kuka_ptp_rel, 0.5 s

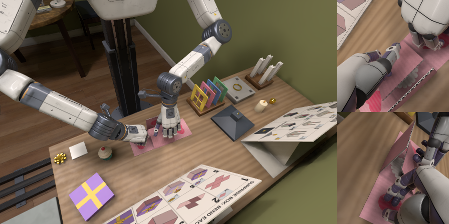R joints 52 44 -93 84 101 -33 -61, 463 -148 17, 0 1 -100, 14 99 1, 10, tips 15 34 125, 24 59 126, 6 59 126, -10 40 66, -21 39 59. L joints 49 16 -85 87 36 -72 58, 455 -15 43, -33 10 -94, -90 28 35, 0, tips 64 -95 80, 23 -80 104, 5 -84 111, -14 -78 106, -32 -68 91. Torso joints 842. Camera 796 -249 687, -48 36 -80, 50 86 8

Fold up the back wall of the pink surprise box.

R: PTP_REL {A1 0.02, A2 0.06, A3 -0.08, A4 0.10, A5 -0.23, A6 0.17, A7 0.20}
R: GRIP(14.7)
R: SET_thumb({thumb_x 0.0, thumb_y 0.0, thumb_z -1.0})
L: PTP_REL {A1 -0.52, A2 0.25, A3 -0.20, A4 0.57, A5 -0.61, A6 -0.01, A7 0.49}
L: SET_middle({middle_x -1.0, middle_y -0.3, middle_z -0.2})
